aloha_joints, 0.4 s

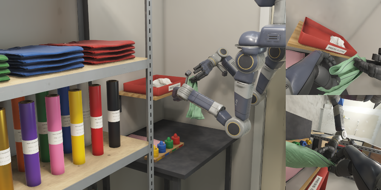R joints 17 33 -17 104 70 -92 -110, 499 -44 1131, 71 45 -53, -53 84 0, 0, tips 17 37 126, 25 51 125, 9 51 128, -10 43 56, -22 42 51. L joints 2 11 -4 99 58 -59 22, 511 1 1058, 0 -94 -34, -100 0 0, 40, tips 15 -20 124, 24 -75 125, 6 -74 125, -10 -40 66, -21 -39 60. Torso joints 673. Base. Camera -461 1659 1490, 59 -77 -22, -80 -61 -2
[0.030, 0.198, -0.072, 1.720, 1.008, -1.038, 0.391, 0.42, 0.015, -0.020, 0.124, 0.024, -0.075, 0.125, 0.006, -0.074, 0.125, -0.010, -0.040, 0.066, -0.021, -0.039, 0.060, 0.296, 0.571, -0.305, 1.811, 1.214, -1.614, -1.925, 0.00, 0.017, 0.037, 0.126, 0.025, 0.051, 0.125, 0.009, 0.051, 0.128, -0.010, 0.043, 0.056, -0.022, 0.042, 0.051, 0.673, 0.000, 0.000, 0.000]

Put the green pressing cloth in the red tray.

[0.027, 0.194, -0.074, 1.724, 1.004, -1.032, 0.394, 0.41, 0.015, -0.019, 0.124, 0.023, -0.075, 0.125, 0.006, -0.074, 0.125, -0.011, -0.041, 0.066, -0.021, -0.039, 0.060, 0.296, 0.571, -0.305, 1.811, 1.215, -1.614, -1.926, 0.00, 0.018, 0.065, 0.115, 0.021, 0.041, 0.122, 0.005, 0.037, 0.120, -0.011, 0.043, 0.056, -0.021, 0.041, 0.052, 0.673, 0.000, 0.000, 0.000]
